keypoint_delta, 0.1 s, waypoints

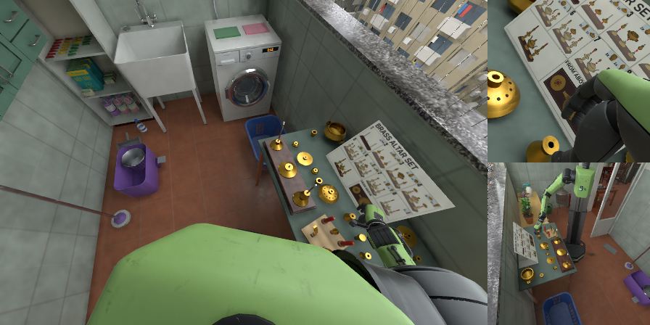R 509 746 138, 8 99 9, 62 -12 77, 42, tips 15 19 124, 24 75 125, 6 76 125, -10 40 66. Base. Camera 884, 0 88 48, 100 0 0

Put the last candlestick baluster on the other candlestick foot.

R501519500t500500500i500499500m500499500r500500500 B500500500
